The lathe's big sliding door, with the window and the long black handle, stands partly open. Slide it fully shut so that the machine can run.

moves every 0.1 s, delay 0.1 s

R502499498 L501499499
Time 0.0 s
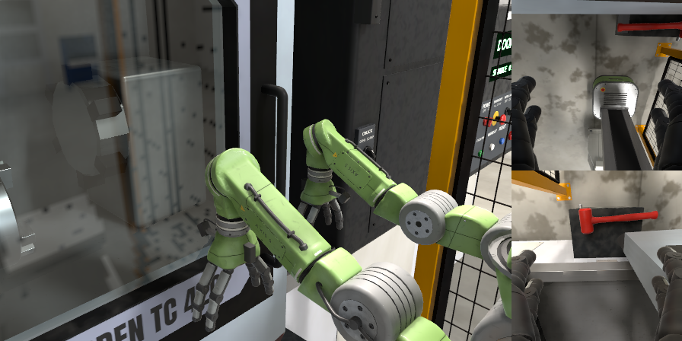C522 R542658521502600500428501431126t518426647i518574647m482574647r482426647e594618470 L488641430500600499571501571126t518574647i518426647m482426647r482574647e544606380

R505499494502500502500t500505500i500495500m500495500r500505500
R511498486504500504500
R518495477507500507500t500510500i500490500m500490500r500510500
R522490468509500509500t500504501i500494502m500494502r500506502 L502499498
R521485462510500510500t500499500i500500499m500500499r500500499
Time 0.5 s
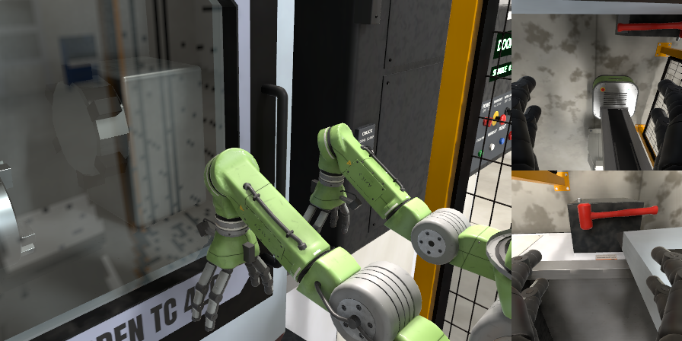C522 R547657515494599508427501431114t518435647i518565647m482565647r482435647e599625463 L488641430500600499571501571126t518574647i518426647m482426647r482574647e544606380

R516479459512500512500t500502499i500497499m500497499r500503499
R509474456512500512500t500508499i500491499m500491499r500509499
R503469456512500512500t500511500i500489500m500489500r500511500
R496464457512500512500t500510500i500489500m500489500r500511500
R490461461512500512500t500507500i500489500m500489500r500511500
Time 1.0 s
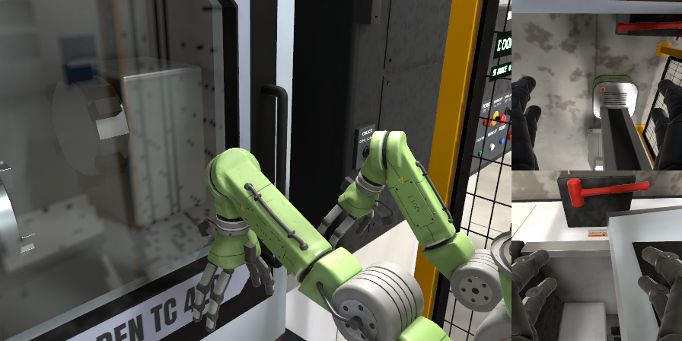C522 R550643494471590531427500431096t518443647i518556647m482556647r482444647e613638443 L488641430500600499571501571126t518574647i518426647m482426647r482574647e544606380

R485460464512500513500t500505500i500489500m500489500r500511500
R481461465513499513500t500505500i500495500m500495500r500505500
R478462468513499513500t500507500i500496500m500496500r500504500
R475465475513500514500t500501500i500496500m500496500r500504500
R473469483513500514500t500510500i500478497m500478497r500522497
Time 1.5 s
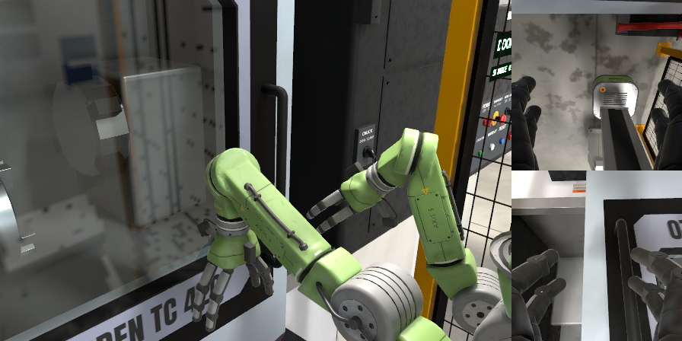C522 R539621477451571551428500431075t518453647i518545647m482545647r482455647e607642432 L488641430500600499571501571126t518574647i518426647m482426647r482574647e544606380

R473473490513500513500t500501500i500499500m500499500r500501500
R475479496513500513500t500501500i500502500m500502500r500498500
R477485502512500513500t500499500i500510501m500510501r500490501
R481490506510499511500t500501500
R487495508508499508500
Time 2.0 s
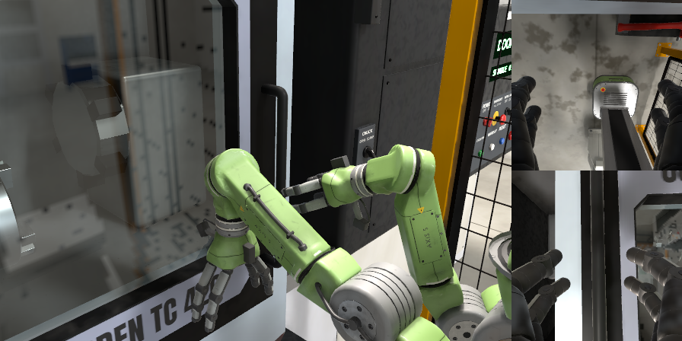C522 R523608475438544564428499431069t518456647i518541647m482541647r482459647e598647426 L488641430500600499571501571126t518574647i518426647m482426647r482574647e544606380

R493499507506500506500
hold
hold
R502499500
hold
hold
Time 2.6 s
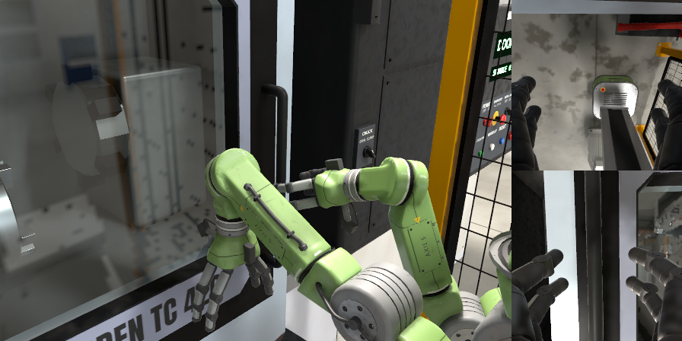C522 R520606478435536567428498431070t518456647i518542647m482542647r482458647e599651426 L488641430500600499571501571126t518574647i518426647m482426647r482574647e544606380

hold
R503499500
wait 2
R502499499
hold
R501499500t500502500i500498500m500498500r500502500
R497499507t500505500i500495500m500495500r500505500
R492499514
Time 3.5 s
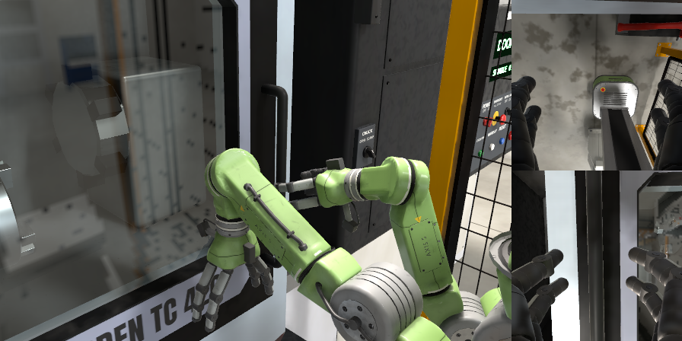C522 R520606478435536567428498431069t518457647i518542647m482542647r482458647e599651426 L488641430500600499571501571126t518574647i518426647m482426647r482574647e544606380

R488499516t500505500i500495500m500495500r500505500
R486500515t500505500i500495500m500495500r500505500
R488499512t500505500i500495500m500495500r500505500
R492499509t500505500i500495500m500495500r500505500
R496499506t500505500i500495500m500495500r500505500
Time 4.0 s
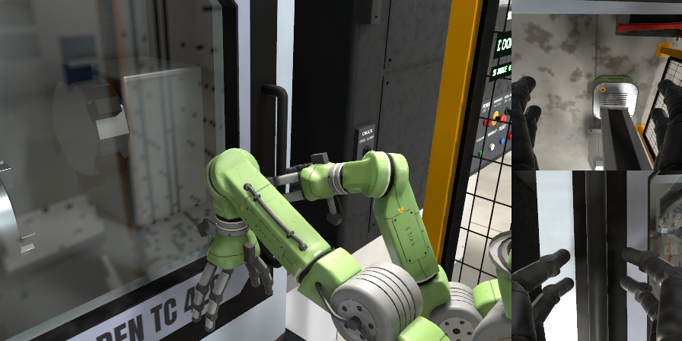C522 R513606486435536567428499431054t518465647i518535647m482535647r482465647e596649430 L488641430500600499571501571126t518574647i518426647m482426647r482574647e544606380

R499499503t500506500i500495500m500495500r500505500
R500500502t500506500i500495500m500495500r500505500
Rt500506500i500495500m500495500r500505500
R501499501t500506500i500494500m500494500r500506500
R502499501t500506500i500494500m500494500r500506500
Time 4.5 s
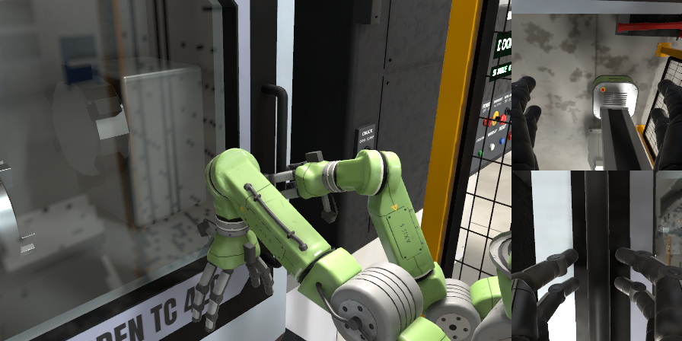C522 R511606488435536567428499431038t518474647i518528647m482528647r482472647e595648431 L488641430500600499571501571126t518574647i518426647m482426647r482574647e544606380

R506500504t500506500i500494500m500494500r500506500
R511500508500501500500t500506500i500494500m500494500r500506500
R516500514500502500500t500506500i500494500m500494500r500506500
R522499519500503500500t500506500i500497499m500494500r500506500
R530498527500505500500t500506500m500499500r500506500
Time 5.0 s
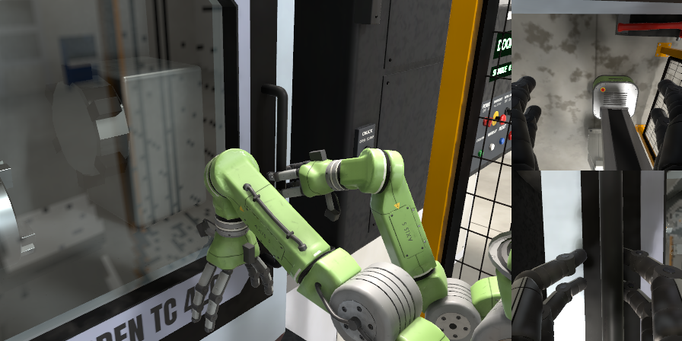C522 R514607491436536567427498431029t518483647i518529649m482519647r482481647e596649433 L488641430500600499571500571126t518574647i518426647m482426647r482574647e544606380

R539498536500506500500t500505500i500491497m500495498r500506500
R549498547501507501500i500497498m500492498r500506500
R556498554501508501500t500506497i500484497m500476495r500509496
R558498556500509501500t500516490i500460492m500451487r500524486
R557498556500509501500t500526483i500438483m500432475r500535474
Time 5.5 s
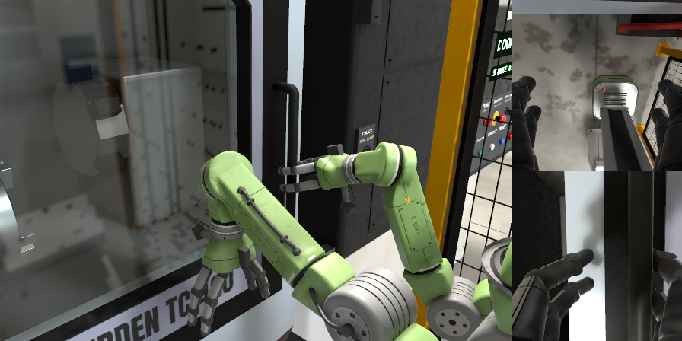C522 R527607504441536573422499437048t518491646i518555647m482550647r482490646e603651440 L486642428501600500571500571126t518574647i518426647m482426647r482574647e544606380

R555498555500508501500t500524483i500435477m500431469r500532474
R553498553500508501500t500512492i500445478m500446473r500516488
R548498544499506501500t500507496i500455481m500459478r500509496
R540497533499505500500t500509494i500463485m500462479r500509498
R533497522500505499500t500516489i500468486m500459475r500514497
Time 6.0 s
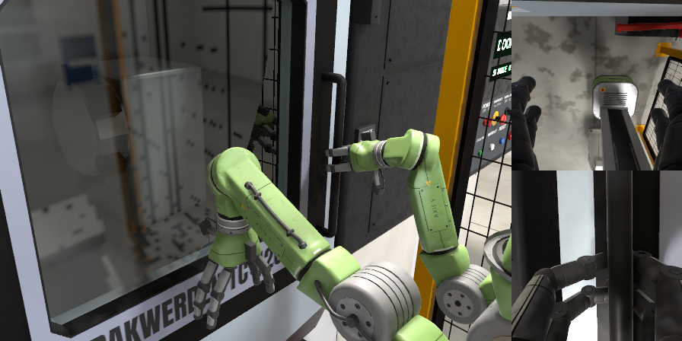C522 R553607532452536580414498449000t518508636i518522643m482516643r482513628e613651452 L489642432500600499571501570126t518574647i518426647m482426647r482574647e545606380

R529498516501504499500t500520486m500457473r500516495
R525498514501503500500t500518489i500469483m500458473r500516495
R525498515500503500500t501515491i500472486m500460476r500513497
R526498516500503500500t501509496i500479491m500465483r500507502
R528499518500503499500t500501501i500486496m500473489r500500506
